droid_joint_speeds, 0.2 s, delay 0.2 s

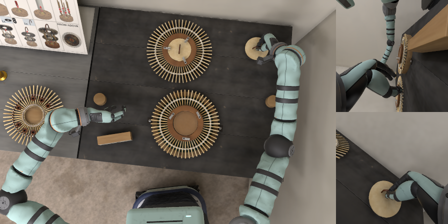R joints 86 53 -15 42 80 -84 33, 783 -413 31, 4 23 -97, 98 -18 0, 0, tips 13 36 105, 14 45 106, 5 36 60. L joints 83 77 -54 99 -44 51 63, 602 128 73, 44 -54 -72, 36 84 -40, 27, tips 13 -19 105, 18 -58 105, 4 -59 105. Torso joints 74. Base. Camera 430 -30 1137, 13 -1 -99, -11 -99 0

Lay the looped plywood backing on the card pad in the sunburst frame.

[0.21, 0.02, 0.01, -0.11, 0.02, -0.17, 0.03, 1.00, 0.000, 0.000, 0.000, 0.000, 0.000, 0.000, 0.000, 0.000, 0.000, 0.00, 0.00, 0.00, 0.00, 0.00, 0.00, 0.00, 0.66, 0.000, 0.000, 0.000, 0.000, 0.000, 0.000, 0.000, 0.000, 0.000, 0.000, 0.000, 0.000, 0.00]
